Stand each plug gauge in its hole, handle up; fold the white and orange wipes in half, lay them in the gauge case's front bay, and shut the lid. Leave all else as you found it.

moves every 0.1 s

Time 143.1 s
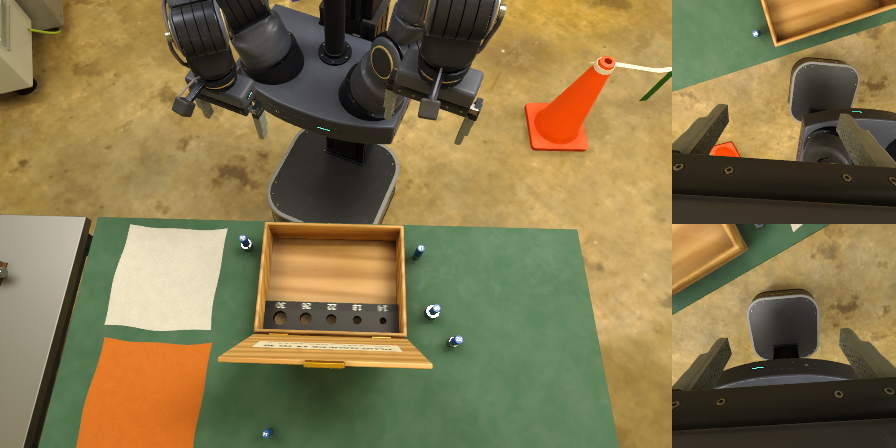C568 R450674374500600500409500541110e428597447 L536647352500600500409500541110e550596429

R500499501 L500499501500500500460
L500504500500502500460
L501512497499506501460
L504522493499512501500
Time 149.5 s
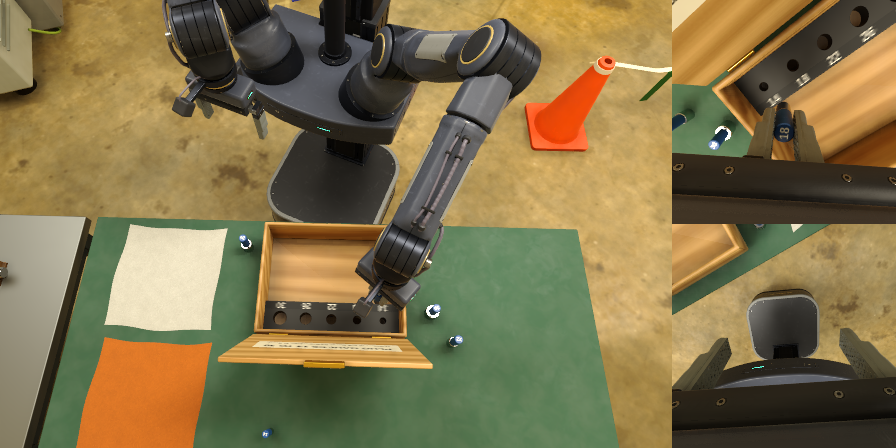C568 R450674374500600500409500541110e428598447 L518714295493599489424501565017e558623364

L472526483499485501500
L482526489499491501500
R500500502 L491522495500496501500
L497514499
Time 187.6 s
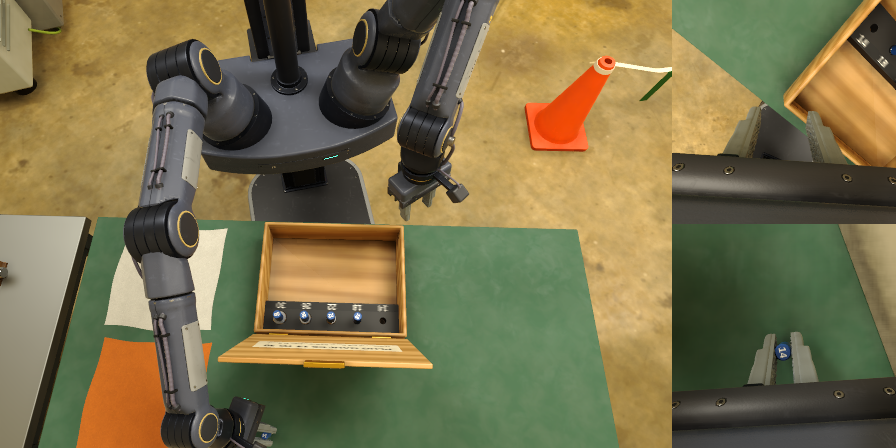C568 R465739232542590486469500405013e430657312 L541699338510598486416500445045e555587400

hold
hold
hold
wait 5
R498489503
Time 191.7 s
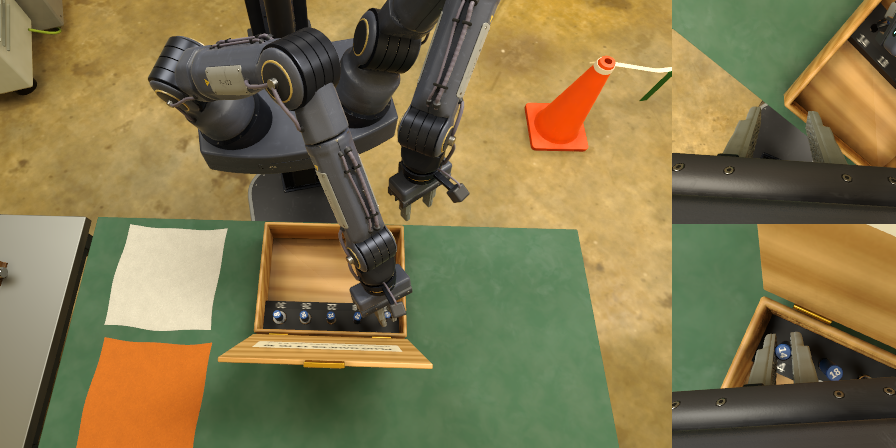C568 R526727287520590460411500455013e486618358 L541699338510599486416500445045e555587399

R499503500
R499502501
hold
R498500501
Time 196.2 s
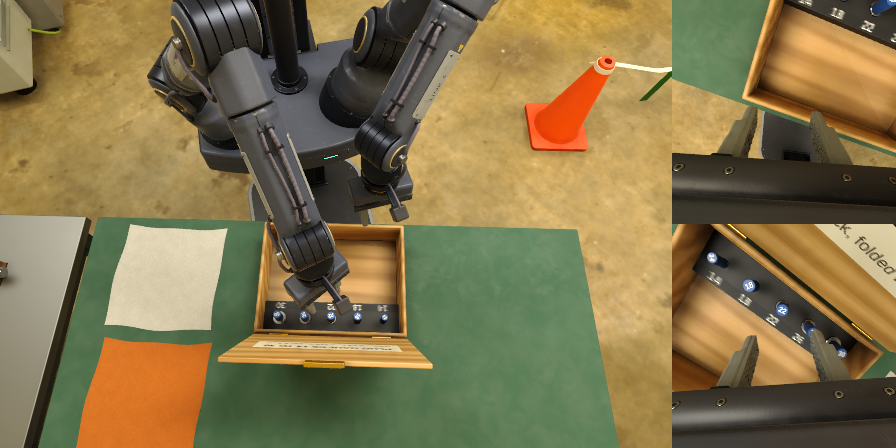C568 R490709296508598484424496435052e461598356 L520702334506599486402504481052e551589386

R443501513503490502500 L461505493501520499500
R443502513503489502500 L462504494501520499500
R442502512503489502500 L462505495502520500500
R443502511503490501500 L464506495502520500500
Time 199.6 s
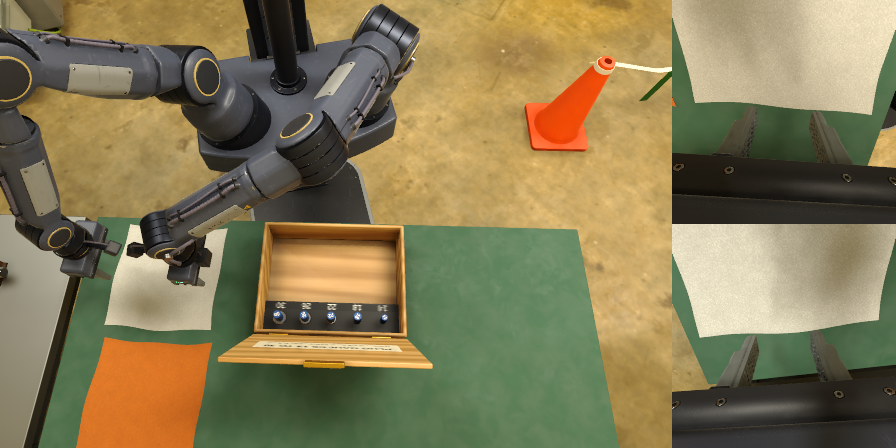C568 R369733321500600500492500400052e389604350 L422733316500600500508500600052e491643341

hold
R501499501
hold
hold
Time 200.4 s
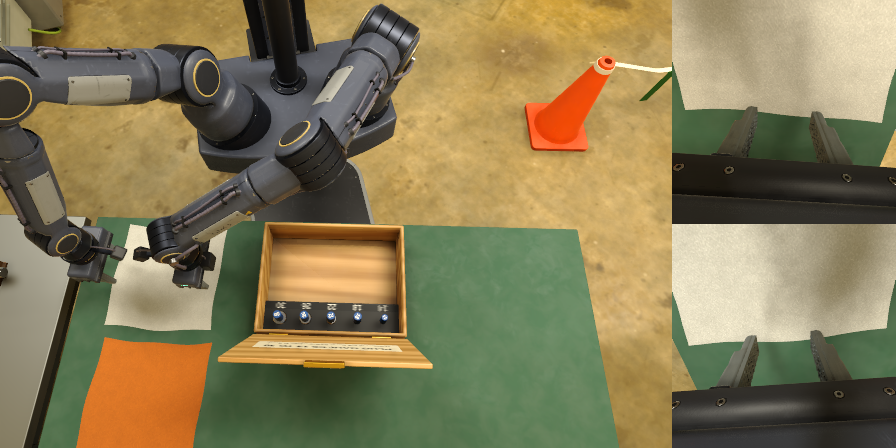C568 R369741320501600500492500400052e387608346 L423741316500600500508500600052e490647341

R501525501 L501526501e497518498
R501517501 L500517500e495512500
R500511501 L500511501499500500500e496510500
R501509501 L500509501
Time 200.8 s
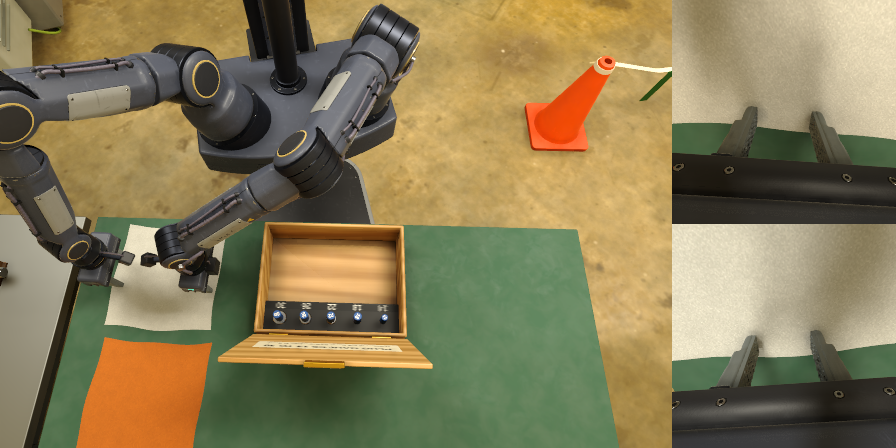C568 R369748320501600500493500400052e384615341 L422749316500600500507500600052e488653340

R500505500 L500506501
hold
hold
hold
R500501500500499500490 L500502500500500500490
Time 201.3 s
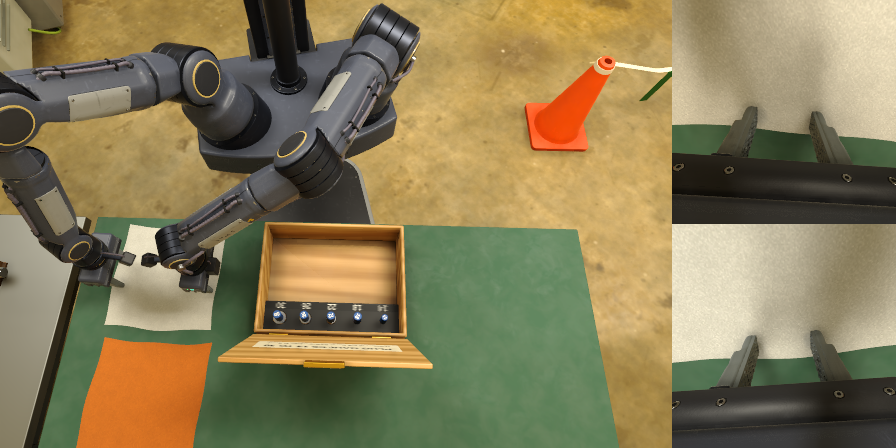C568 R369749320500600500493500400052e384616341 L422749316500600500507500600052e488654340

R500501500500499500490 L500501500500500500490
R501501500500500500490 L500501501500500500490
hold
hold
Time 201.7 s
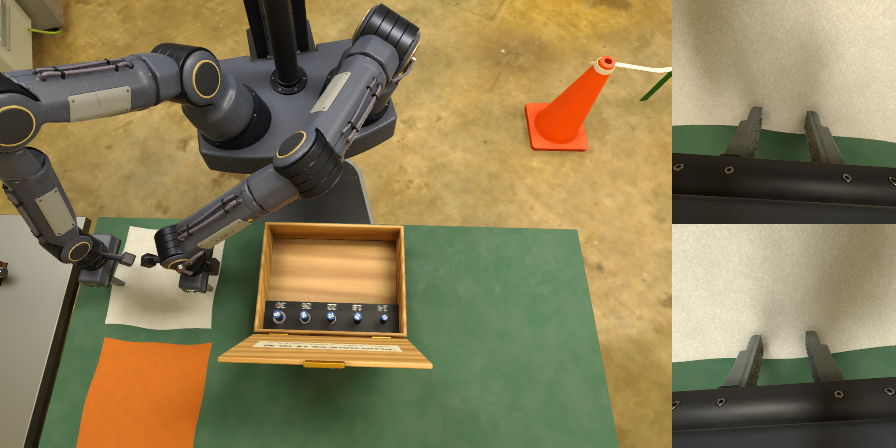C568 R369749320500600500493500400042e384616341 L422749316500600500507500600043e488654341

R501501502500500500490 L501502501500500500490
R501501502500500500490 L501501502500500500490
R501501502500500500490 L501501502500500500490
R501501502500500500490 L501502502500500500490
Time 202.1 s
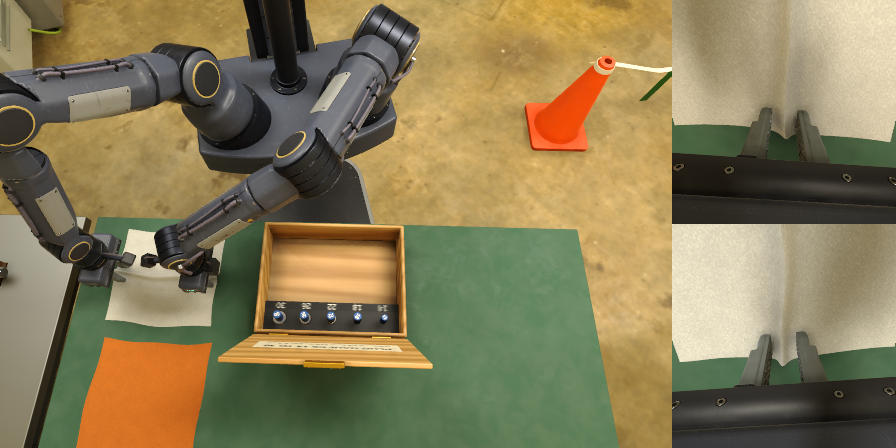C568 R369749320500600500493500400023e384616341 L422749316500600499506500600024e488654341

R500501501500500500490 L501501501500500500490
R500501501500500500490 L501501501500500500490
R501501501500500500494 L501502501500500500494
hold
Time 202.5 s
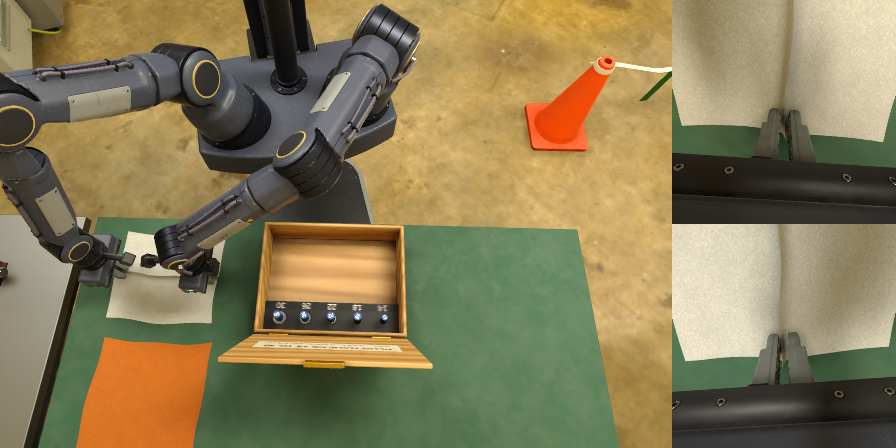C568 R369749320500600500493500400008e384616341 L422749316500600499506500600008e488654341

hold
R501501502500500500495 L501501502500501500495
hold
R500500501 L501500502
hold
R501499501 L501499502
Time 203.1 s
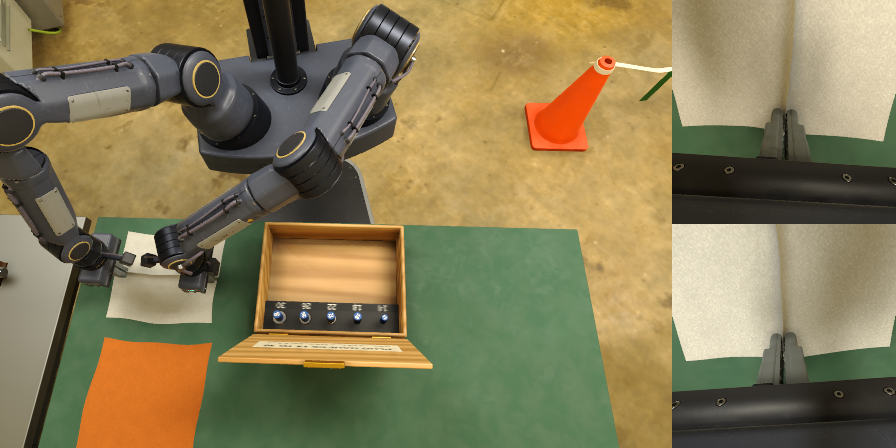C568 R369749320500600500493500400002e384616341 L422749316500600499507501600002e488654341

R500498501
L501498501
hold
hold
hold
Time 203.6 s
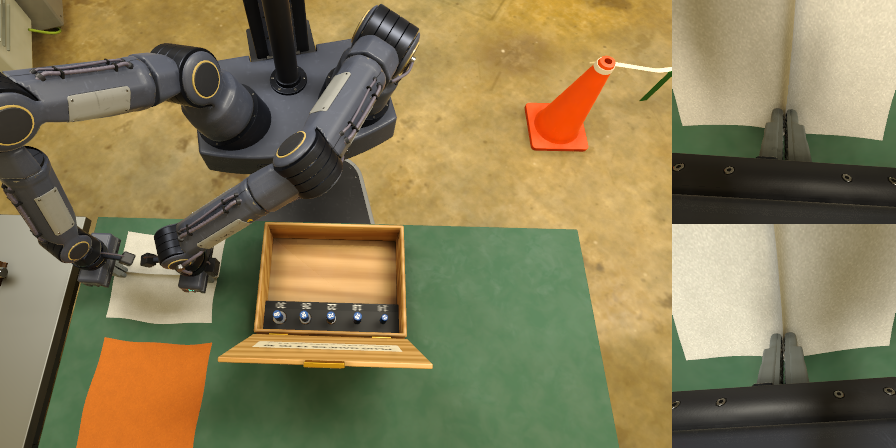C568 R369748320500600500493500400002e384616341 L422749316500600500507500600002e488653340

R500488501 L501489501
R500477501 L500478501
R500464501e512475515 L500464502
R500458501e515471519 L500458503
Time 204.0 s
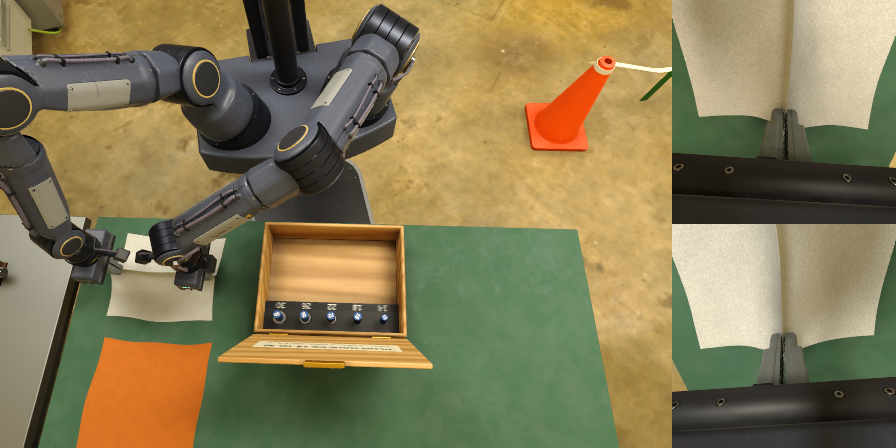C568 R369740320500600500493500400002e387609345 L422741316500600500507500600002e489648341

R501452500 L501451502
R502450501 L503448502
R507446502 L507445501500499500500
R513445503 L513446501e518473503
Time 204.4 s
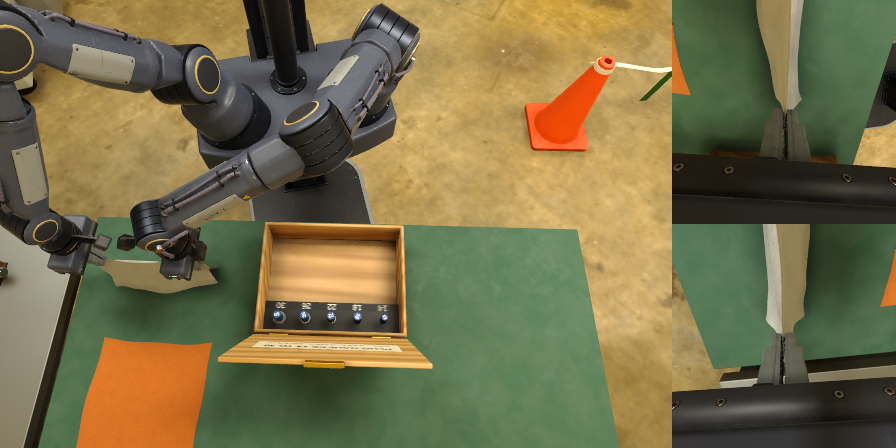C568 R370720320500600499493499400002e393596357 L423720316500600499507501600002e493635343

R521445504 L521447503
R528450505 L528450505
R536456505 L536457506
R542464506501499500500 L542465507
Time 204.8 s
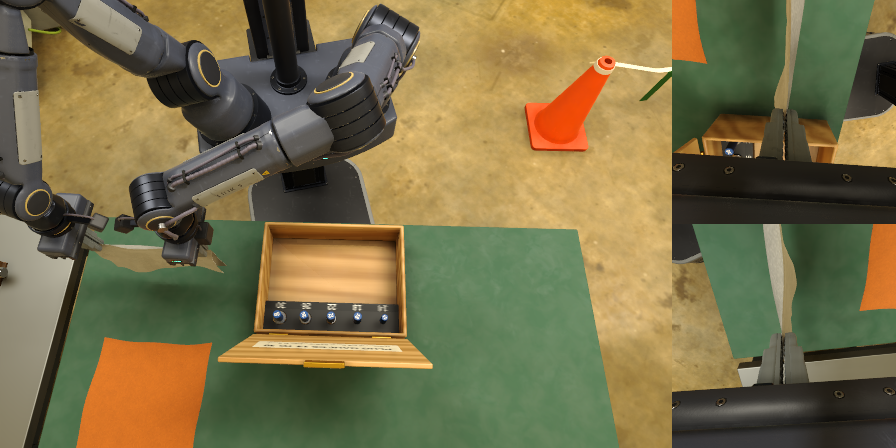C568 R380700321500600499493499400002e398587375 L433700318500600499506501600002e506623345

R550472506 L550473507
R554480507 L554480507
R556487508 L557488507e551482510
R555493507 L557494508e550486512
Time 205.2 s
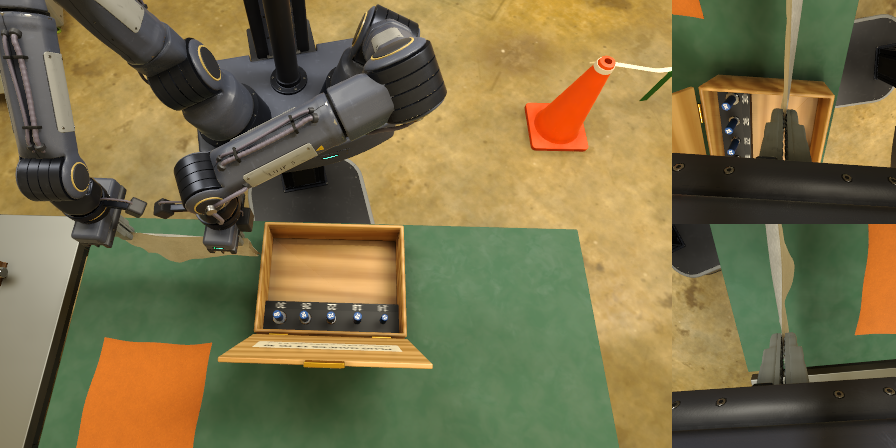C568 R401691324500600500494500400002e399584386 L454692320500600499506501600002e526612349

R556497507 L557498507e548488515
R558498508 L558499506e546489519
R559499508 L558499506500499500500e545489522
R559500508500499499500 L558499507e543490525
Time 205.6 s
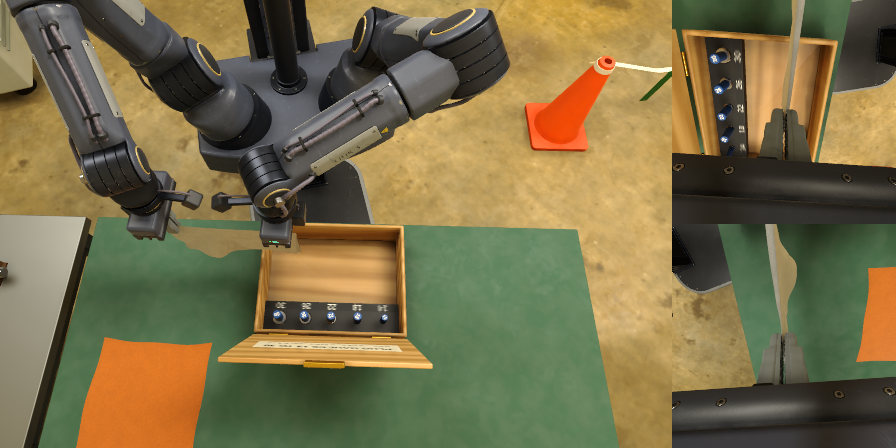C568 R424690326500600500494500400002e400584384 L477691322499600499506501600002e545607356

R560500507 L558499508e540490527
R559500506 L557499509e536491530
R559500506 L558499509e534491533
R556502507 L558500509e531492535
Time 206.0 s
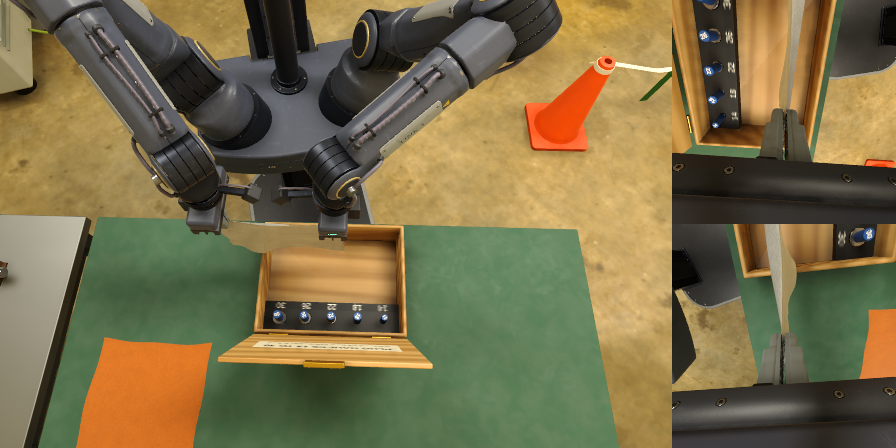C568 R447690329500600500495500400002e407584376 L501691325499600499506501600002e561603369

R555507509 L556505510500499499500e527494534
R551514510 L552513512
R538526511 L538525512
R525536512 L525534512
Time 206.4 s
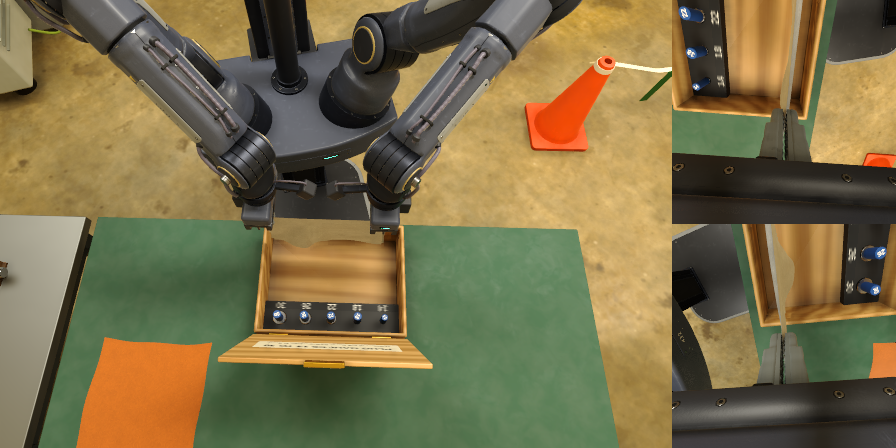C568 R468695332500600500495500400002e420585367 L521697329499600499505501600002e570602380

R512543512 L512541511
R504543510 L505542509
R500541504 L501539504
R499535497 L499533496
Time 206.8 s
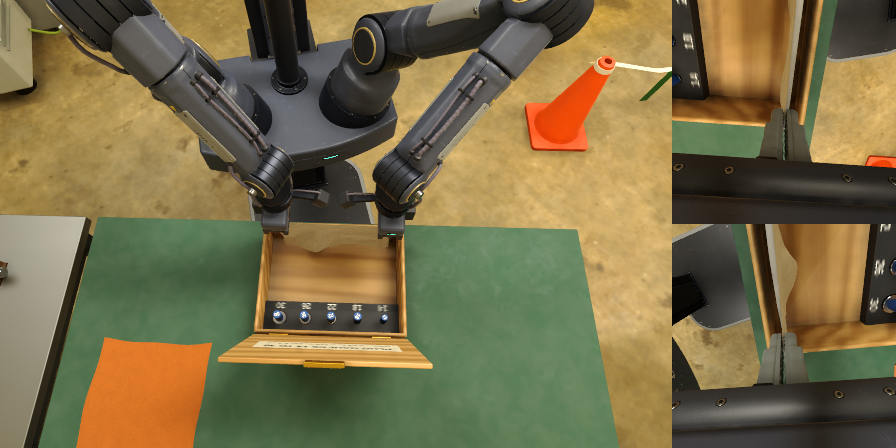C568 R471712336500600500495500400002e432589357 L525714333500600499505501600002e572607374

R498528487 L498525487
R498522479 L498520480e501522476
R498520476 L498518477500500500500
R498521478 L498520477
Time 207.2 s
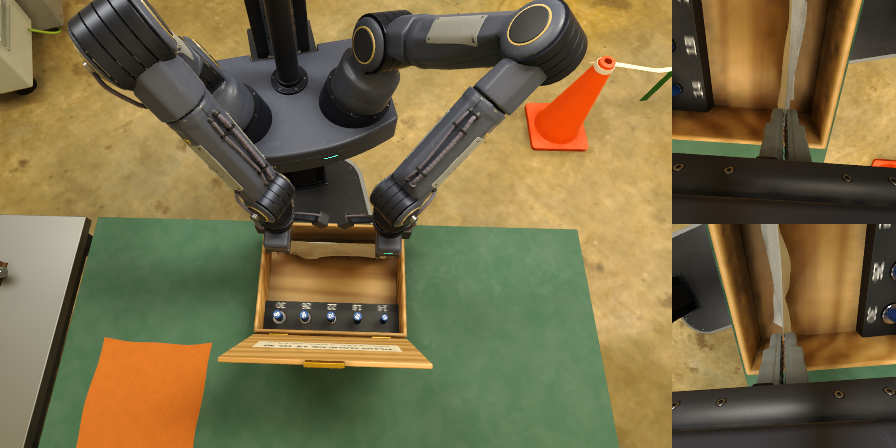C568 R471722329500600500495501400002e438595348 L524723325500600500505500600002e572616365

R497523479 L498522480
R497523480 L498522482
R498523482 L498522483
R498523483 L498522482
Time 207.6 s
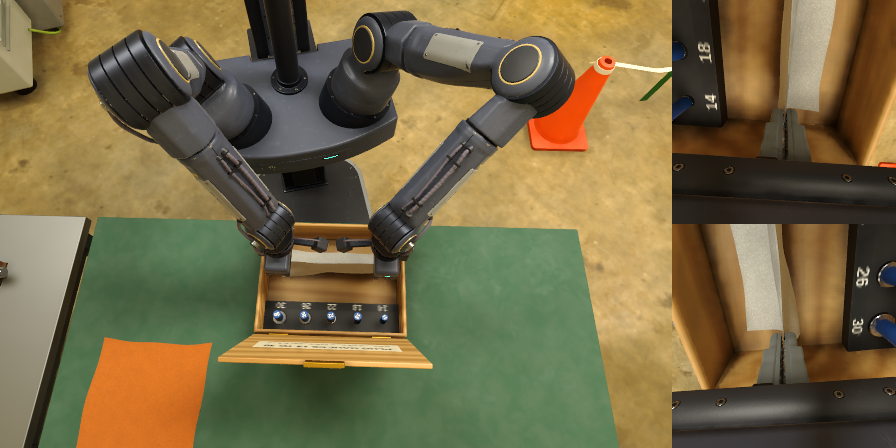C568 R470732320500600501495501400002e441603339 L523732317500600500505500600002e571624357

R499523483 L499522482
R500522483499500500515 L499521483499500500515
R499519485 L499518486
R499514489 L499514489
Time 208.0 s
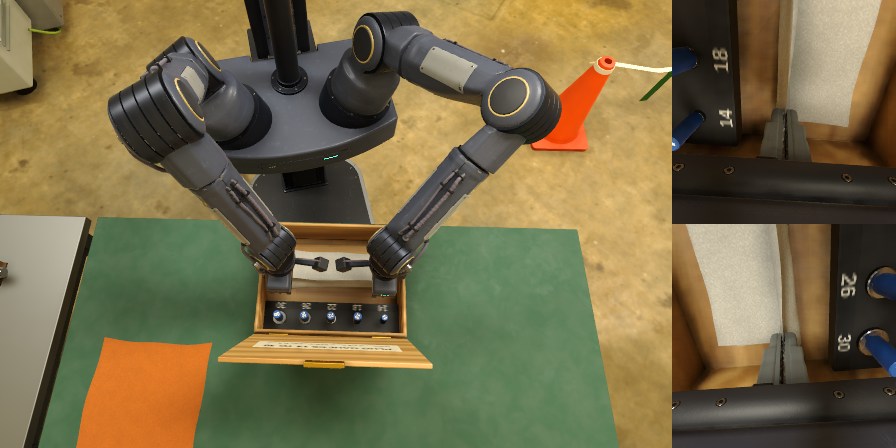C568 R470741313500600500495500400002e444611332 L523741310500600500505501600002e568632351

R499508494 L499507494
L499502498
hold
hold
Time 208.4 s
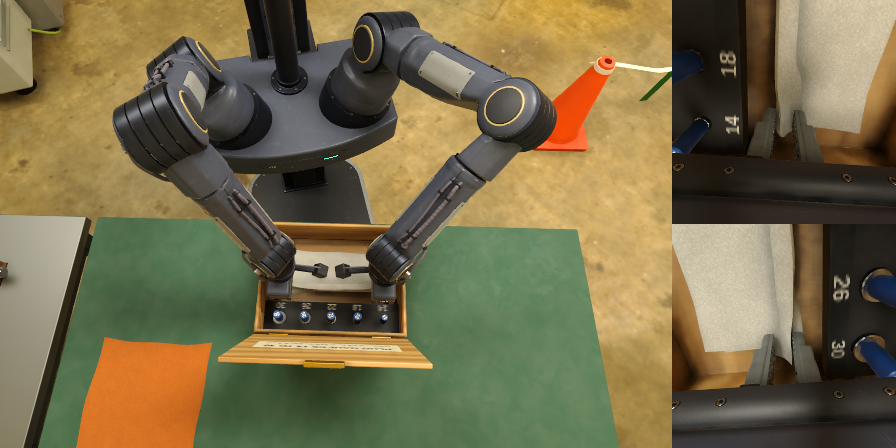C568 R470743311500600500495500400017e444613331 L523743308500600499505501600017e568634350

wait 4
R499499501 L499499501
L498499501
hold
R499500501
hold
R499498501 L500498500
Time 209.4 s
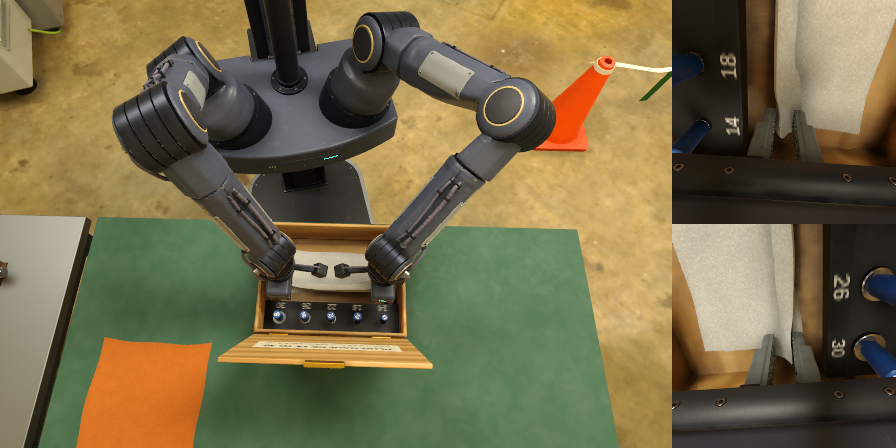C568 R469743311500600500495500400017e444613331 L522743308500600499505501600017e568634349

R499490497 L500490498
R499480494 L500479495
R496466494 L498465496e502485509
R491457495500500500535 L497455499500501500535e503480513
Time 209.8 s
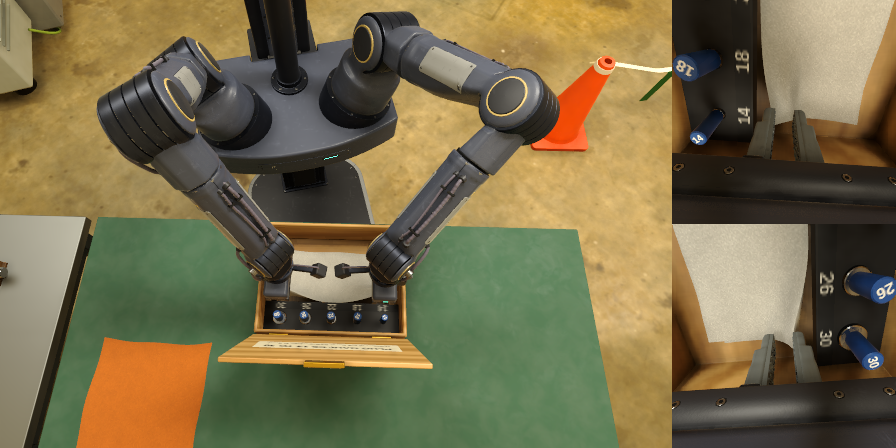C568 R469735309500600500495500400017e439608334 L522736306500600499505501600017e568630352

R484455495 L498449504
R477460494 L498450508
R470465492 L497452511
R465470491 L497454513501501500500
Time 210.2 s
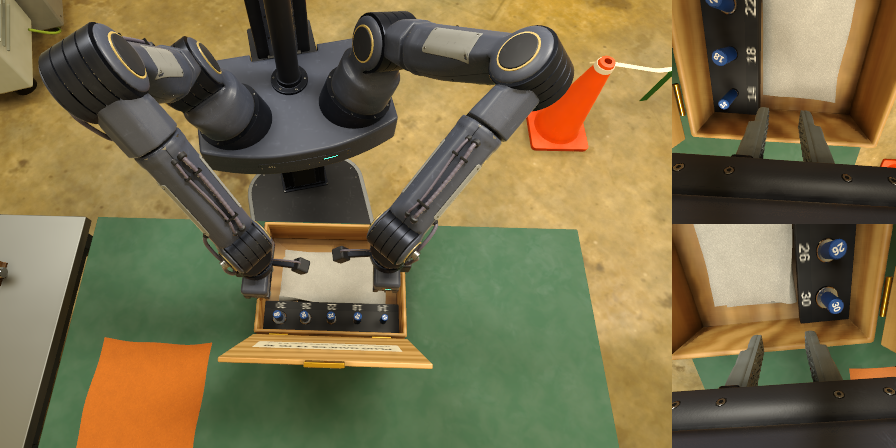C568 R461719306500600499495499400048e426599342 L522716309500600499506501600037e569618360

R461475490500501500500 L498456514
R461478489 L498459514
R460479489 L498468512e501486516
R461479489 L499479508
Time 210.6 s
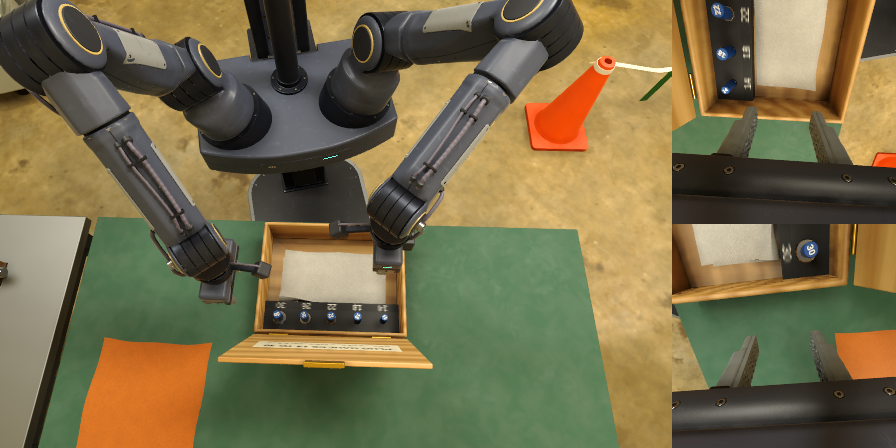C568 R445709302501600500494500400052e414595348 L521699314500600499506501600052e569609369

R461479488 L500491505
R462479488
R463479490500501500500
R467480493
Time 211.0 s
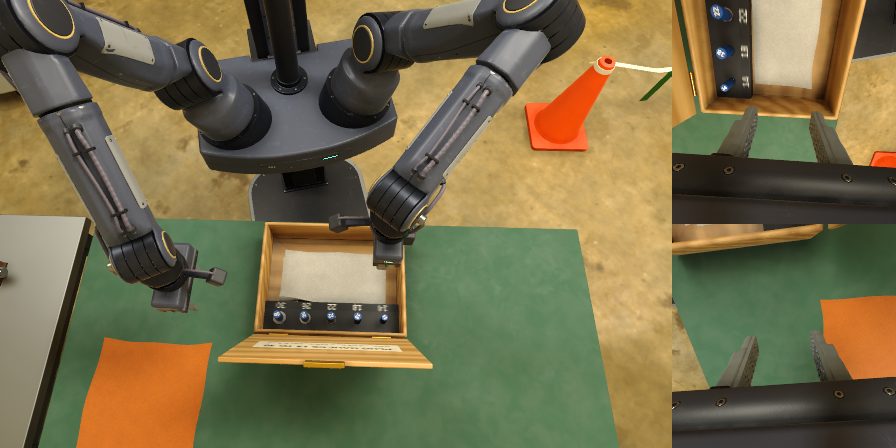C568 R429701297501600500494500400052e406593354 L521697315500600500506500600052e569608370

R474484495 L500499501
R482489497
R491495498
R497498500
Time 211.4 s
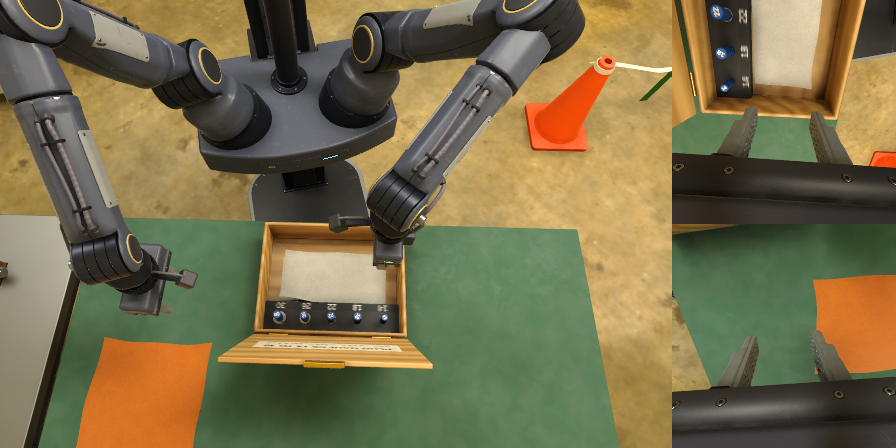C568 R421696295501600500494500400052e403592357 L521697315500600500506500600052e569608370

hold
hold
hold
hold
B502493501
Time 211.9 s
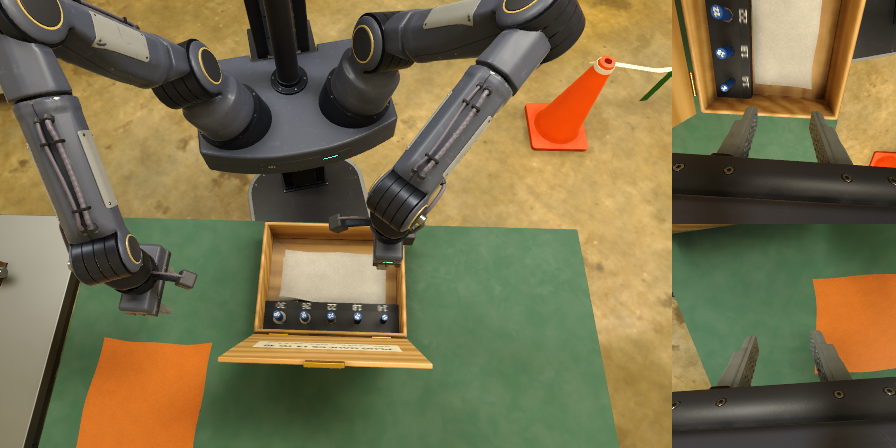C568 R421696295501600500494500400052e403592357 L521697315500600500506500600052e569608370

B506481502
B510466502
B514454502
B517445503
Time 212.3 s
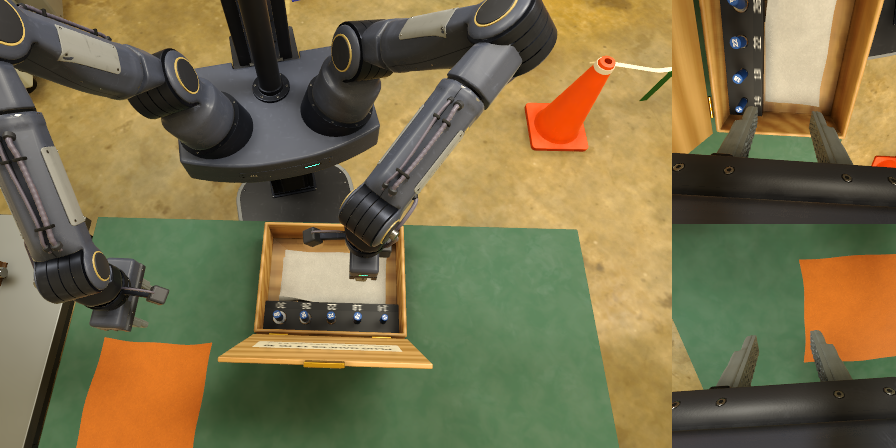C568 R408696287501600500494500400052e392592350 L508697308500600500506500600052e558608364

B518440504
B519438504
B518441503
B517445503
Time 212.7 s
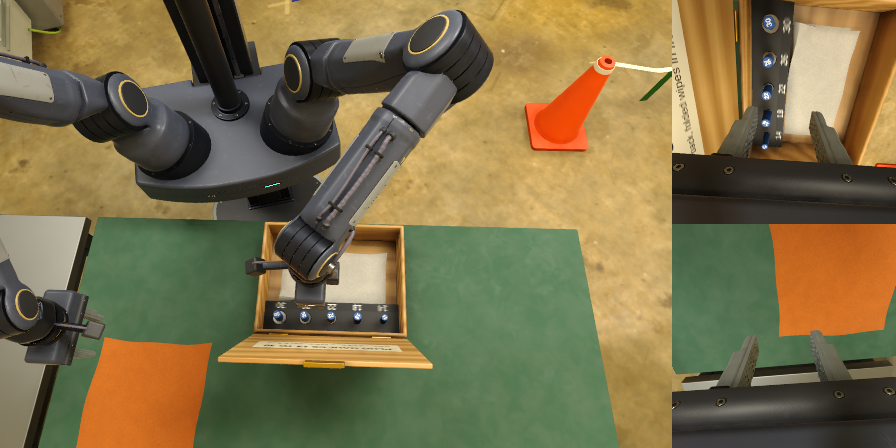C568 R386696274501600500495500400052e371592338 L486697296500600500505500600052e536608353

B513454502
B510467502
R503498503500500501500 B506480501
R503498502
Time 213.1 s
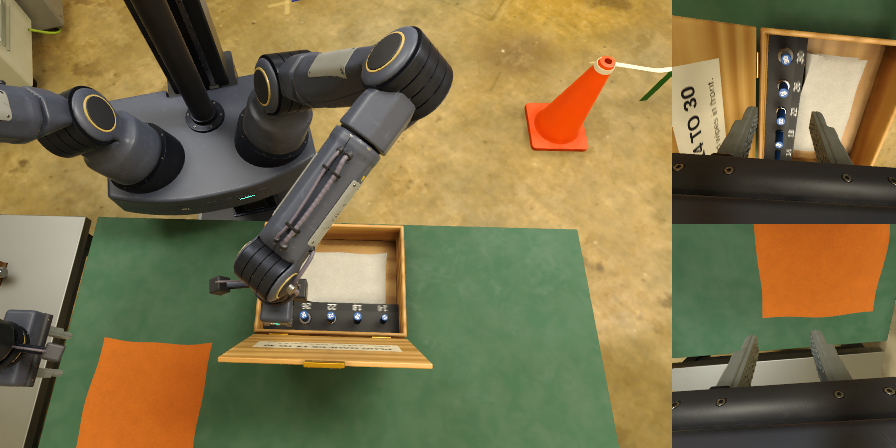C568 R376696268500600500496500400052e357592330 L475697290500600500504500600052e523608347

hold
hold
hold
hold
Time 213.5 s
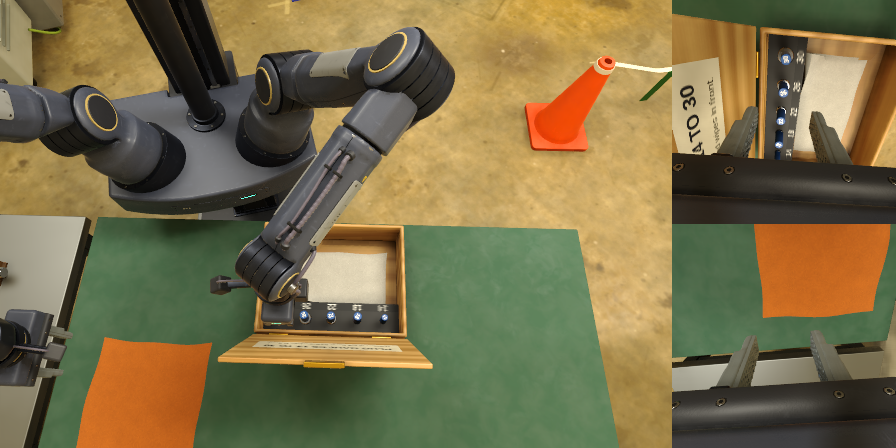C568 R376696268500600500496500400052e357592330 L476697290500600500504500600052e523608346

hold
hold
R497508496 L489501501
R494518490 L475503501499500499500
